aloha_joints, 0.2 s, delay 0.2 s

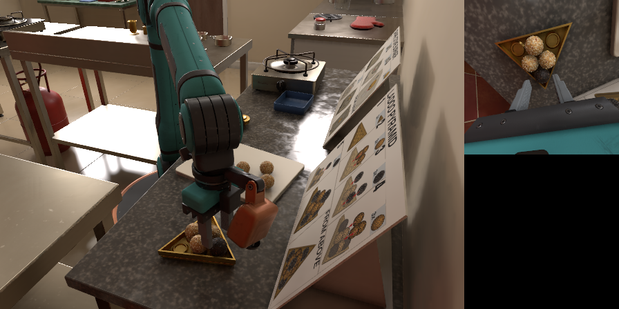R joints -2 3 103 0 74 -34, 677 25 63, 0 0 -100, -59 81 0, 44. Camera 1147 -57 528, -82 20 -53, 25 97 -2
[-0.041, 0.048, 1.792, 0.000, 1.300, -0.594, 0.40]

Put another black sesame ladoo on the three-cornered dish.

[-0.040, 0.046, 1.776, 0.000, 1.319, -0.595, 0.40]
